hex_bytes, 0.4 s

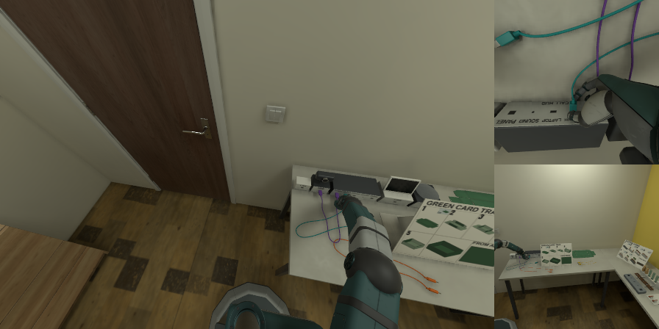R 528 824 386, 69 31 65, -39 92 -3, 6, tips 14 38 124, 23 77 125, 5 41 64. Base. Head 100 54. Camera 877, 0 81 59, 100 0 0

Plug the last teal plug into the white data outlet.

8097FE802800800800EDE8238487FC7F681B80D800800800800800800800800
